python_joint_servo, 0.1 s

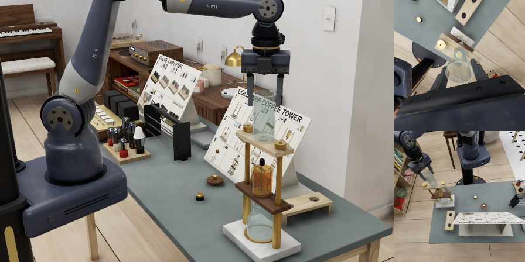R joints 49 32 65 0 84 -85, 384 -375 403, 0 0 -100, 58 -81 0, 55. Torso joints 573. Base. Camera -497 -1098 762, 63 69 -36, 73 -68 -2
arm.servo_j([0.860, 0.550, 1.133, 0.002, 1.462, -1.479])
arm.gripper.move(0.055)
torso.move(0.573)
base.move(0.000, 0.000, 0.000)

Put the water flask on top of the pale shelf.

arm.servo_j([0.859, 0.550, 1.136, 0.001, 1.459, -1.479])
arm.gripper.move(0.050)
